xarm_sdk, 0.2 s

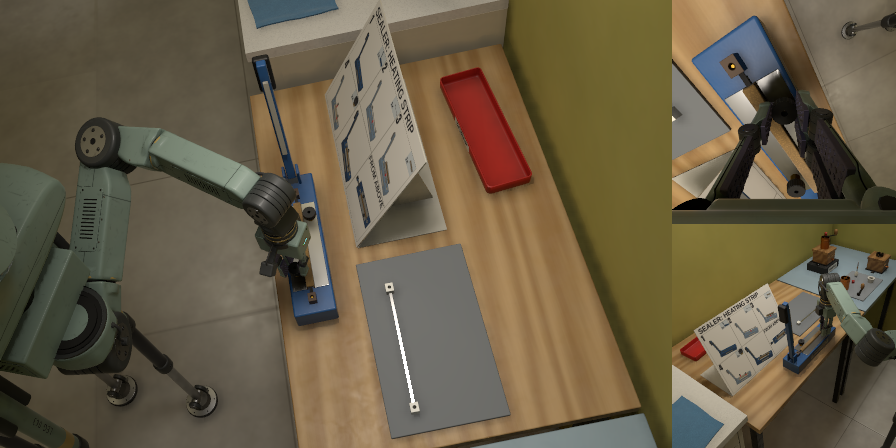R 535 238 90, 1 0 -100, -99 13 0, 24. Base. Camera 891 -338 1351, -20 46 -86, 97 21 -12
arm.set_servo_cartesian([534.7, 238.2, 90.4, -179.7, 0.1, -97.4])
arm.set_gripper_position(169)
base.move(0.0, 0.0, 0.0)

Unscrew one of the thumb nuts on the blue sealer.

arm.set_servo_cartesian([534.1, 237.4, 92.3, -179.7, 0.1, -71.3])
arm.set_gripper_position(0)
